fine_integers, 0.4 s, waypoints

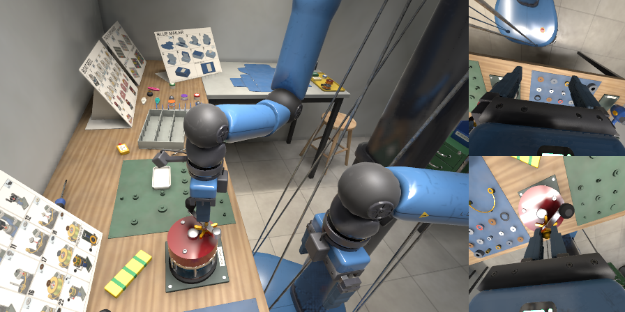R 357 29 195, 0 0 -100, -18 -98 0, 19. L 159 202 192, 0 0 -100, 0 100 0, 94. Base. Camera 407 399 645, -22 -76 -61, -97 21 9
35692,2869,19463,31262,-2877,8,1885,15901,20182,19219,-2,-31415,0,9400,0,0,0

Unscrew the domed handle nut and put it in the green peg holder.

40869,-2594,18896,30921,-5463,-3,0,15925,20201,19190,-2,-31414,-2,9400,1,43,-1
